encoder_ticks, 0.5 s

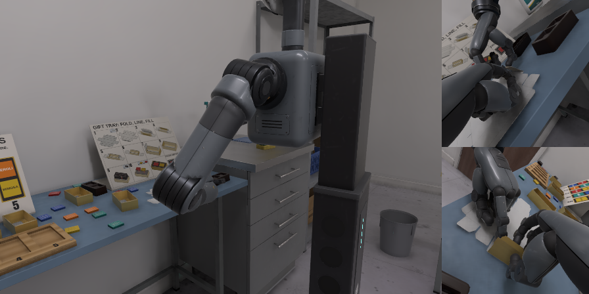R joints 50 53 -71 100 95 -40 -43, 519 -66 817, 1 7 -100, 10 99 7, 4, tips 18 32 108, 25 60 109, 6 44 75, -13 40 67. L joints 14 42 -69 107 -29 -33 71, 448 -8 786, 29 -20 -93, -76 55 -36, 0, tips 35 -77 95, 30 -111 120, 6 -40 64, -13 -37 59. Torso joints 687. Base. Camera -266 852 1229, 54 -81 -21, -83 -55 -2
2618,2655,1238,3185,3124,1594,1562,4,18,32,108,25,60,109,6,44,75,-13,40,67,2210,2526,1262,3262,1718,1678,2856,0,35,-77,95,30,-111,120,6,-40,64,-13,-37,59,687,0,0,2048

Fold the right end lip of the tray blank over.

2450,2629,1443,3097,3411,1559,1197,0,18,36,106,25,54,107,6,44,72,-13,40,65,2215,2527,1257,3261,1727,1674,2852,0,35,-77,95,30,-106,122,6,-40,64,-13,-37,59,687,0,0,2048
